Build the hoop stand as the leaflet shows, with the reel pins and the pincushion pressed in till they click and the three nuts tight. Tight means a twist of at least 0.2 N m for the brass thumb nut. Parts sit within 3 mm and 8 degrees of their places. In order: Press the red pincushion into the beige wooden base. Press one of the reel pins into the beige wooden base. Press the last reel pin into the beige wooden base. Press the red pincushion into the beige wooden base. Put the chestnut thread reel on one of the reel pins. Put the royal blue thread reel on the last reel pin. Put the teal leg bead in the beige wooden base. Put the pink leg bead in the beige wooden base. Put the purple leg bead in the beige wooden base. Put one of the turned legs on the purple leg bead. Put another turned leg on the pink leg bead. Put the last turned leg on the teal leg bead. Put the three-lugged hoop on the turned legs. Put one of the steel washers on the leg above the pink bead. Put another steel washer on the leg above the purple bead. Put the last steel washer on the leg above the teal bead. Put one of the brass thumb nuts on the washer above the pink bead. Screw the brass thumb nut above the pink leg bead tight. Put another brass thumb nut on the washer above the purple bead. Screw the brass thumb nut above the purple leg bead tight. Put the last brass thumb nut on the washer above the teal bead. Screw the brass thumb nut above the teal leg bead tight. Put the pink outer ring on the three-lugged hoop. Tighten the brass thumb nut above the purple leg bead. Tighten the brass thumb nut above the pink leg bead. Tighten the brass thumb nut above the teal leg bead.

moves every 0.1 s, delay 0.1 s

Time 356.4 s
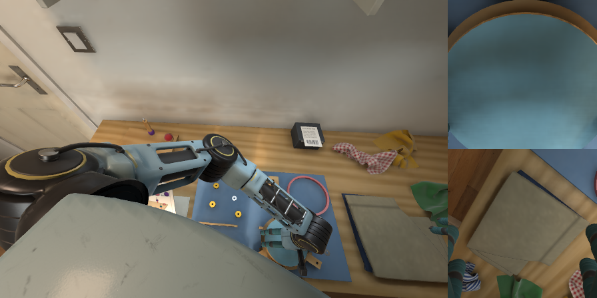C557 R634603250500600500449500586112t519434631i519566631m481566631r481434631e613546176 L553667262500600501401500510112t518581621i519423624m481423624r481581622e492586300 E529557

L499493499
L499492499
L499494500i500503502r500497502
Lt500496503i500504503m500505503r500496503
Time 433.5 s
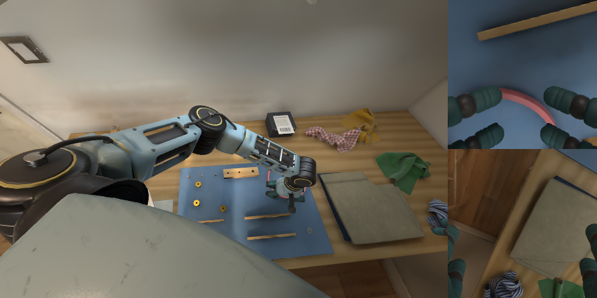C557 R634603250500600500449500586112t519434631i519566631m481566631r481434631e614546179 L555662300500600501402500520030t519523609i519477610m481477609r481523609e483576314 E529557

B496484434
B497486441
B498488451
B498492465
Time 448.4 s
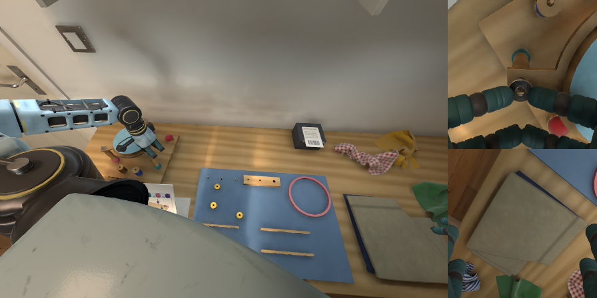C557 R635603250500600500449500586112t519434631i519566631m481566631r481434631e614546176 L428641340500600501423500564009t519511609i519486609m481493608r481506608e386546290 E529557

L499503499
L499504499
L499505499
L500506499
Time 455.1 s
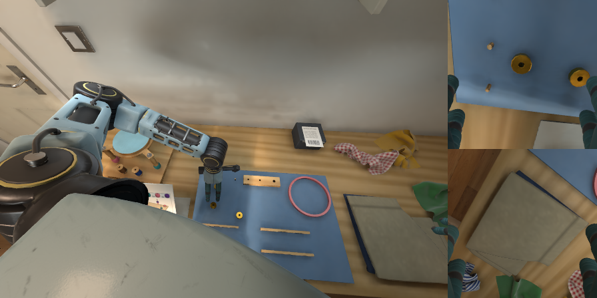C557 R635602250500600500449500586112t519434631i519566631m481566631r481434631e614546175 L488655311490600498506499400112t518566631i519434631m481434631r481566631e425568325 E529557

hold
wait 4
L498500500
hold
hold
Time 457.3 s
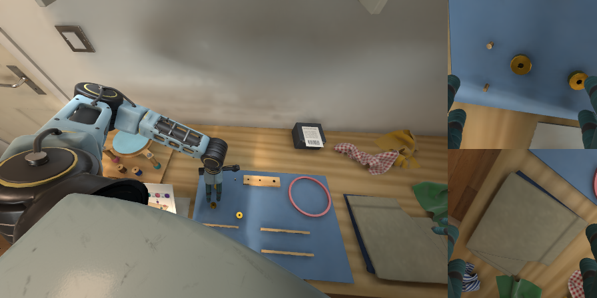C557 R635602250500600500449500586112t519434631i519566631m481566631r481434631e614546175 L488656311490600498510499401111t518564632i519436631m481436631r481564631e425568325 E529557

L499509498501486500500t500490499i500510499m500510499r500490499
L499510498500484499500t500490499i500510499m500510499r500490499e501503499
L498511498500485499500t500490499i500510499m500510499r500490499
L497512499500487500500t500488500i500511500m500511500r500489500
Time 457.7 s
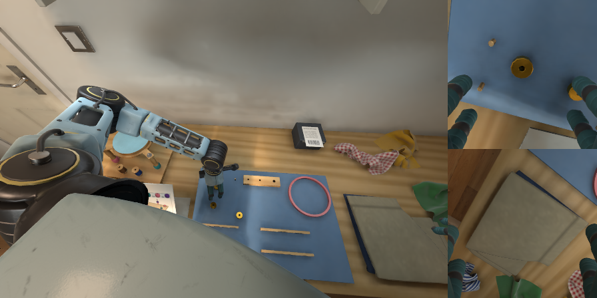C557 R635602250500600500449500586112t519434631i519566631m481566631r481434631e614546176 L488659310491600497526500403088t518552631i519447631m481448631r481552631e425570324 E529557

L497514499500490500500t500487500i500512500m500512500r500488500
L499514499500493500500t500487500i500512500m500512500r500488500
L499514499t500488500i500512500m500512500r500488500
L500512499t500490500i500512500m500512500r500488500
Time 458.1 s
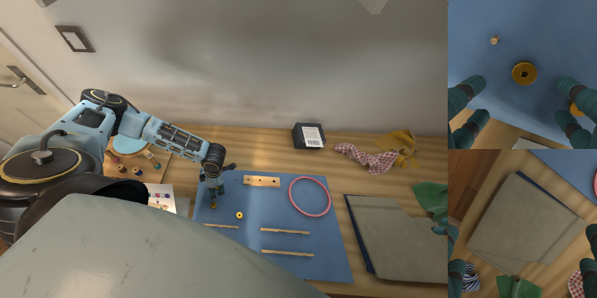C557 R635602250500600500449500586112t519434631i519566631m481566631r481434631e614546176 L488664310491599496539499408060t518536631i519461631m481461631r481539631e426572323 E529557

L500509500t500495500i500506500m500505500r500495500
L500506499t500497500i500505500m500505500r500495500
Lt500498500
Lt500495499i500508498m500508498r500492498
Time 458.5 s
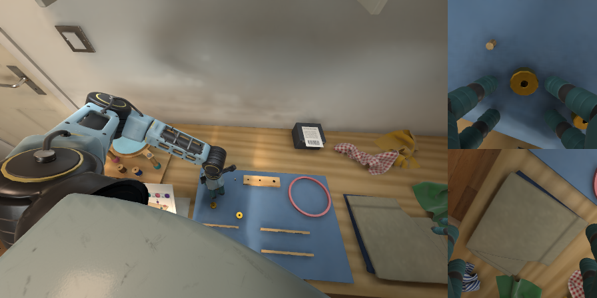C557 R635602250500600500449500586112t519434631i519566631m481566631r481434631e614546176 L488667310491599495540499408041t518528631i519470631m481470631r481530631e427574323 E529557

Lt500498499i500503499m500503499r500497499
Lt500495499i500508498m500507498r500493498
Lt500502501i500499501m500499501r500501501
Lt500497501i500503501m500503501r500497501
Lt500497501i500503501
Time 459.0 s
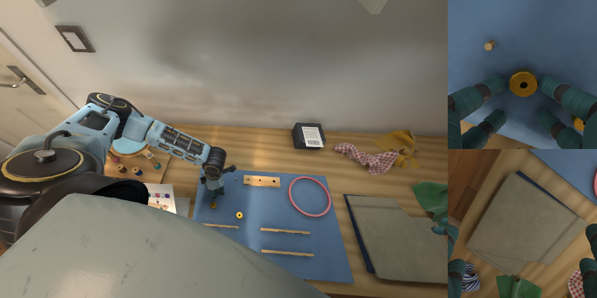C557 R635602250500600500449500586112t519434631i519566631m481566631r481434631e614546176 L488668310491600495540499408031t518524631i519476630m481476630r481523630e427574323 E529557

Lt500495500m500504500r500496500
Lt500495500i500505500m500505500r500496500
Lt500495500i500505500r500496500
Lt500499500i500502500m500504500r500496500
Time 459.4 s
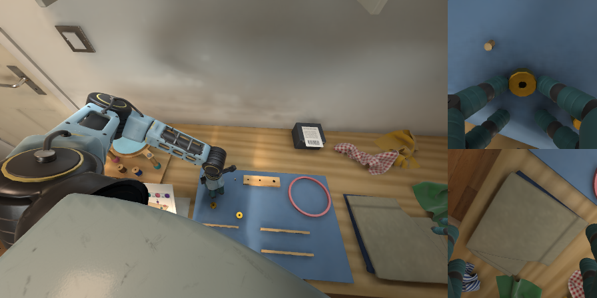C557 R635602250500600500449500586112t519434631i519566631m481566631r481434631e614546176 L488668310491600495540499408023t518520631i519480631m481481631r481519631e427574323 E529557

Li500500499m500504500r500496500
Lt500500499m500504500r500496500
Lm500504500r500496500
Lm500504500r500496500
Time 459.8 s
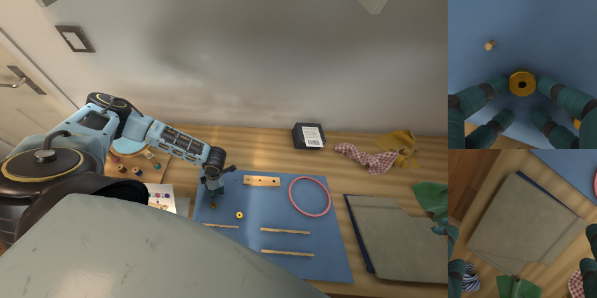C557 R635603250500600500449500586112t519434631i519566631m481566631r481434631e614546176 L488668310491600495540499408024t518520631i519479631m481485631r481515631e427574323 E529557

Li500499500m500504500r500496500
Lm500504500r500496500
Lm500504500r500496500
Lm500504500r500496500
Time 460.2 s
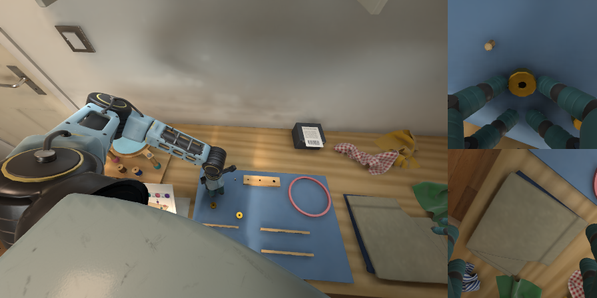C557 R635602250500600500449500586112t519434631i519566631m481566631r481434631e614546176 L488668310491600495540499408025t518520631i519479631m481490631r481510631e427574323 E529557

Lm500504500r500496500
Lm500504500r500496500
L499499500t500498500i500503500m500502499r500498499
L499497500t500494498i500508498m500507496r500493496
L499495500i500508498
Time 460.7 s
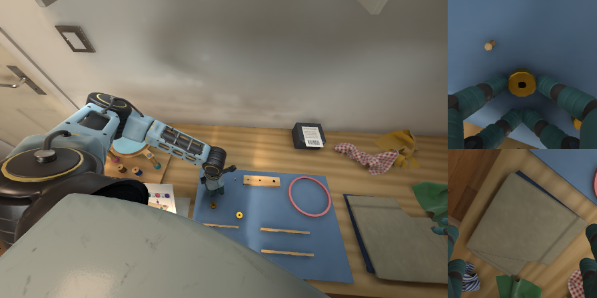C557 R635602250500600500449500586112t519434631i519566631m481566631r481434631e614546176 L488668310491600495540499408024t518519631i519479631m481493631r481507631e427574323 E529557

L499492500t500496499m500506498r500494498
L499489499m500506498r500494498
L499487499
L499486499t500496499
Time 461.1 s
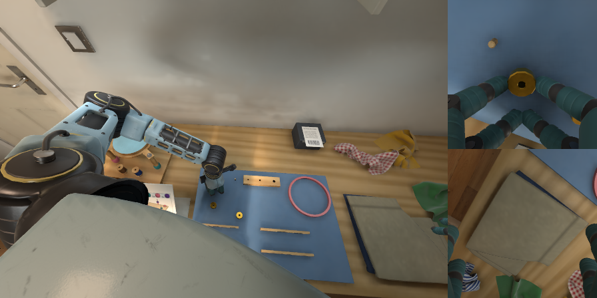C557 R635602250500600500449500586112t519434631i519566631m481566631r481434631e614546175 L488665310491600496540499408022t518518631i519480631m481494631r481506630e426573323 E529557

L499490499
Lt500495499i500507498m500507497
Lr500493497
hold
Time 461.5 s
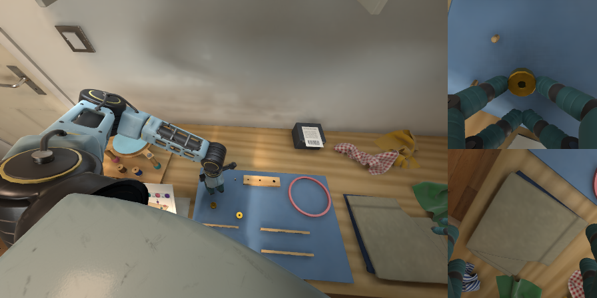C557 R635602250500600500449500586112t519434631i519566631m481566631r481434631e614546176 L488661310491600496540499408021t518518631i519480631m481494631r481506631e425572323 E529557

hold
L498497501
L497493503
L494486505
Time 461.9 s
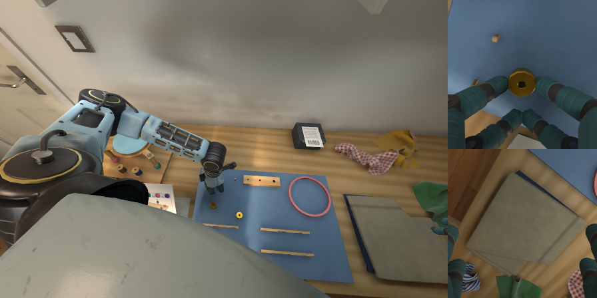C557 R635602250500600500449500586112t519434631i519566631m481566631r481434631e614546176 L488661310491600496540499408021t518518631i519480631m481494631r481506631e425571323 E529557

L491479507
L486472510500498500500
L482468513500496500500
L476466515500494500500e472475491
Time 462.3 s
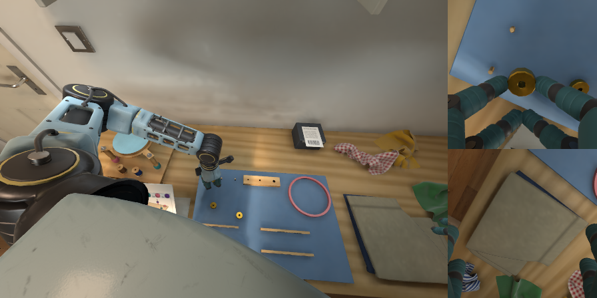C557 R635603250500600500449500586112t519434631i519566631m481566631r481434631e614546175 L484653313492600496541499409021t518518631i519480631m481494631r481506631e420567323 E529557

L472466517500491500500
L467469518500487500500
L464473518500483500500
L461474519501481500500
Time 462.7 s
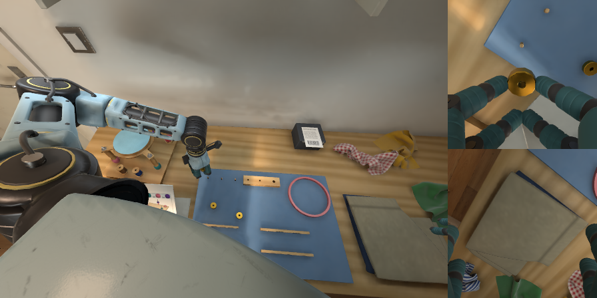C557 R635603250500600500449500586112t519434631i519566631m481566631r481434631e614546176 L475642319493600495552499415021t518518631i519480631m481494631r481506631e409559318 E529557

L460474518500480500500
L459473518500480500500
L459473517500480500500
L458477517501481500500
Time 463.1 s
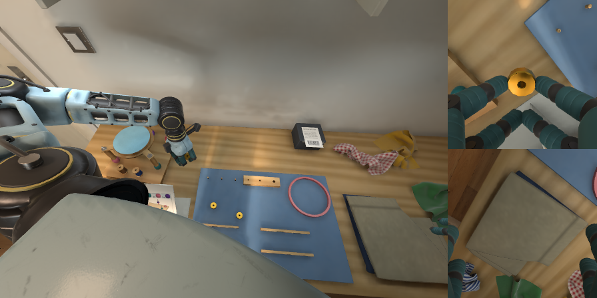C557 R635603250500600500449500586112t519434631i519566631m481566631r481434631e614546176 L461632326495600494571499430021t518518631i519480631m481494631r481506631e397551308 E529557

L456482517501481500500
L452487515500482500500e482490467
L448491512500482501500e483491465
L446495508500482501500e486492466
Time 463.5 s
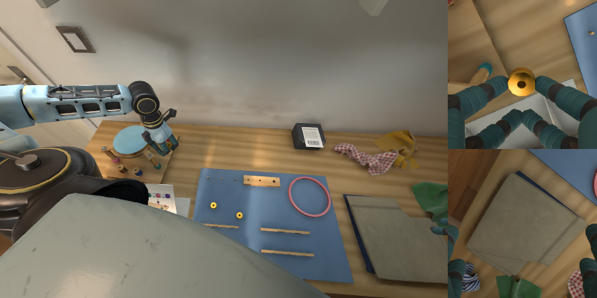C557 R635603250500600500449500586112t519434631i519566631m481566631r481434631e614546176 L445626333497600493586499449021t518518631i519480631m481494631r481506631e388545295 E529557

L445497507500482501500e489492468
L444500506500483500500
L444501507500483500500
L444500507500483501500
